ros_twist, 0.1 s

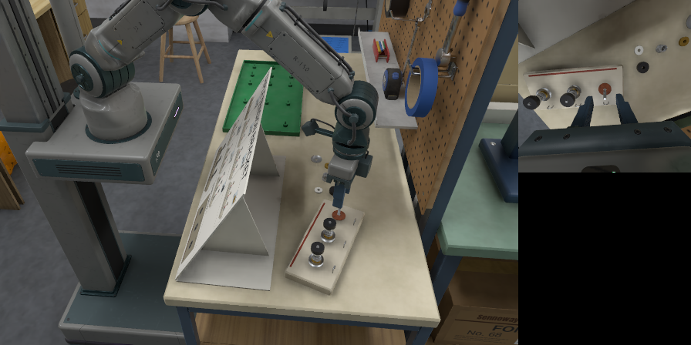R 614 -198 914, 0 0 -100, 36 93 0, 39. Base. Camera 504 -848 1546, -8 74 -66, 100 9 -1

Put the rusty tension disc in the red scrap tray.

twist: {linear: {x: 0.007, y: 0.009, z: -0.131}, angular: {x: 0.00, y: 0.00, z: 0.00}}
gripper: {position: 0.039}
cmd_vel: {linear: {x: 0.000, y: 0.000}, angular: {z: 0.00}}
